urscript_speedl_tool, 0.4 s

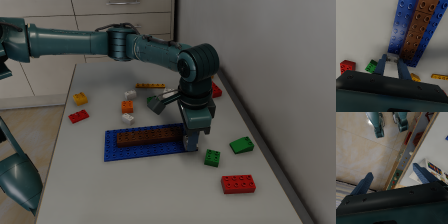R -391 178 102, 0 100 0, 73 0 68, 110. L 60 429 387, 1 100 0, -16 0 99, 30. Base. Camera 463, 1 66 75, 100 -2 0

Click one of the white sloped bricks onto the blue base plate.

speedl(in_tool([0.000, 0.000, 0.000, 0.00, 0.00, 0.00]), a=5) # right
rq_move(0) # right
speedl(in_tool([0.000, 0.000, -0.011, 0.00, 0.00, 0.00]), a=5) # left
rq_move(205) # left
set_base([0.000, 0.000, 0.000])
